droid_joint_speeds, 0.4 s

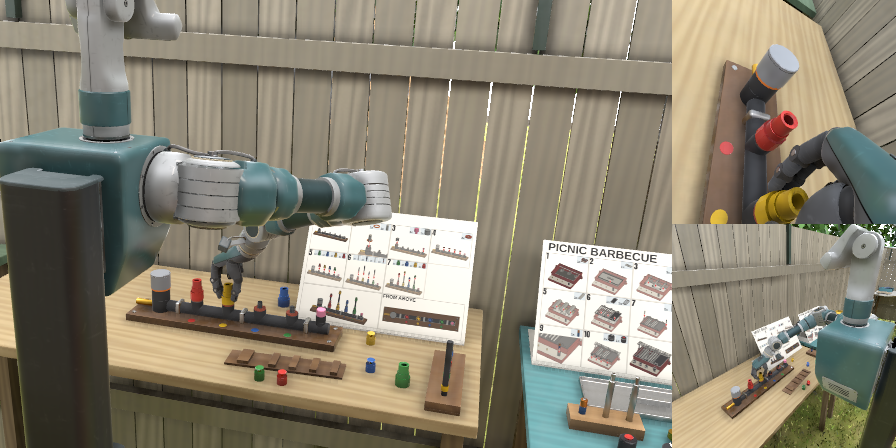R joints 79 38 -108 96 80 -30 -4, 525 -12 85, 0 0 -100, 44 90 0, 23, tips 13 25 124, 24 62 125, 9 64 126, -10 43 56, -22 42 50. Torso joints 819. Base. Camera -869 -567 745, 93 20 -30, 22 -97 5

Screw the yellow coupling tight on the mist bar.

[-0.21, 0.06, 0.23, 0.25, -1.15, -0.34, 1.50, 0.92, 0.004, 0.000, 0.000, 0.001, 0.003, 0.002, 0.000, 0.000, 0.000, 0.000, 0.000, 0.000, 0.000, 0.000, 0.000, 0.000, 0.000, 0.000, 0.000]
